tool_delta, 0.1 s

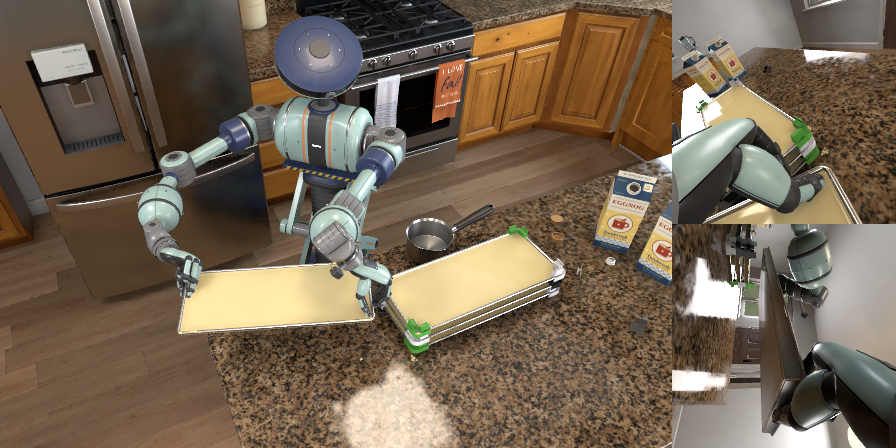R -394 1029 898, 9 33 -94, 90 -44 -7, 0, tips 14 39 125, 17 49 125, 6 45 63, -10 43 55. L 67 1038 863, -3 99 -16, -99 -5 -13, 0, tips 51 -27 119, 20 -42 116, 5 -43 113, -11 -43 112. Camera 1168, -2 67 75, 100 2 0

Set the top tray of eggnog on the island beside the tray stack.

R503500501501500500500t504531485i505472485m500500500r500500500 L499499502500500499501t500491498i499505496m500505495r501503498
